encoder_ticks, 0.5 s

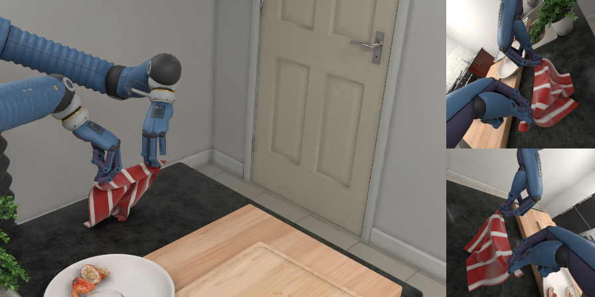R joints 109 58 -115 139 54 -76 92, 529 -213 1065, -4 0 -100, 100 -8 -4, 0, tips 14 31 144, 23 42 142, 6 42 142, -9 36 58. L joints 63 18 -58 100 80 -82 -23, 641 -119 1063, 1 3 -100, 8 100 3, 0, tips 14 -30 144, 24 -43 142, 6 -43 143, -10 -36 58. Torso joints 469. Camera 818 -1485 1777, 0 90 -44, 100 2 3
3287,2703,744,3627,2662,1185,3100,0,14,31,144,23,42,142,6,42,142,-9,36,58,2762,2251,1387,3182,2958,1115,1782,0,14,-30,144,24,-43,142,6,-43,143,-10,-36,58,469

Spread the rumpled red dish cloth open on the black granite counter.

3325,2601,810,3646,2759,1141,3149,0,16,45,143,22,37,140,6,35,139,-9,36,58,2770,2347,1441,3297,3006,1073,1854,0,15,-45,143,22,-37,140,5,-35,139,-10,-36,58,469
